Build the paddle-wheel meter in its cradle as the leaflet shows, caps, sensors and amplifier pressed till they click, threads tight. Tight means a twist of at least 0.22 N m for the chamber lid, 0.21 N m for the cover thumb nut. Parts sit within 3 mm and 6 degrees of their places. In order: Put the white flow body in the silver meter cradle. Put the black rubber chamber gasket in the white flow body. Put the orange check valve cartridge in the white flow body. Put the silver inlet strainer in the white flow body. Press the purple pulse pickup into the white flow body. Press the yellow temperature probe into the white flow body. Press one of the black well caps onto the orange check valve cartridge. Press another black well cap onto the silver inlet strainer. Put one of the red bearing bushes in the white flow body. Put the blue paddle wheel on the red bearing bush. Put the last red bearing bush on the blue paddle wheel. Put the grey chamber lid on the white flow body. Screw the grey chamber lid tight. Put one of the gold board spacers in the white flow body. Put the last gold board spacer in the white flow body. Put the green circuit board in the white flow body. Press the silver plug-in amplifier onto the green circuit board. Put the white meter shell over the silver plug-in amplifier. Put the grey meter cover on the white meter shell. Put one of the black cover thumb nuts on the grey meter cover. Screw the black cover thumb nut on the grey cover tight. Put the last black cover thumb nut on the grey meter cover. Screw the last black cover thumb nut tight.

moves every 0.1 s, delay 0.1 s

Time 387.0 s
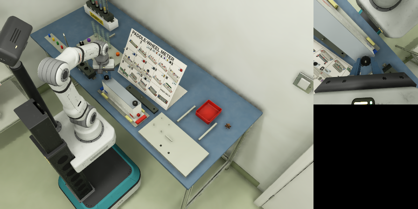C556 R430811508500600499400500505028e402708432

R500501500501558500500
R500501500501558500500
R500501500500557500500
R500501500500557500500
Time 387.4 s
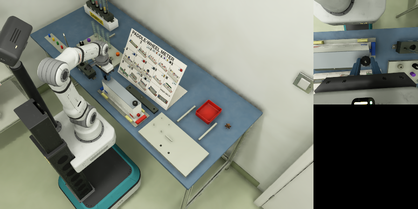C556 R430811508500600500435500576028e402708432

R500501500500557500500
R500501500501557500500
R500501500501556500500
R500501500501556500500
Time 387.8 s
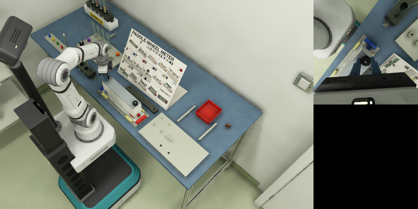C556 R430811508500600500510500599028e402708432

R500501500501557500500
R500501500501557500500
R500501500501557500500
R500501500501557500500
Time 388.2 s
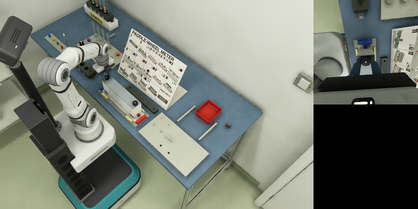C556 R430811508500600499579500562028e402708432

R500501500501553500500
R500501500501535500500
hold
hold
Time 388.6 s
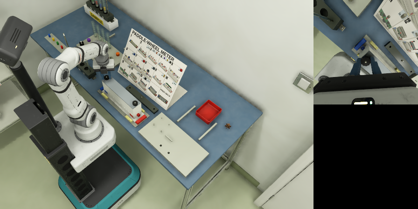C556 R430811508500600500600500506028e402708432

hold
R500501500500500500515
R500501500500500500509
hold
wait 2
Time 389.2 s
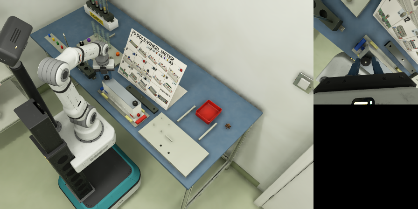C556 R430811508500600500600500505037e402708432

hold
R500500500500489500500
R500499500500469499500
R500499500500453499500
R500500500500448500500
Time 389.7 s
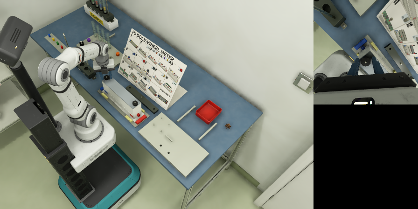C556 R430811508500600500597500524037e402708432

R500500500500448500500
R500500500500447500500
R500500500500447500500
R501500500499447500500
